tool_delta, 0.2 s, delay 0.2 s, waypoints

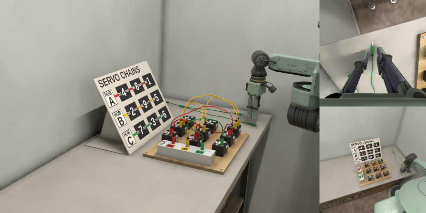R 440 545 1656, 0 100 0, -64 0 -77, 22. Base. Camera 604, 1 30 95, 100 -3 0

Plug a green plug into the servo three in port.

R499500504500500500500 B500500500
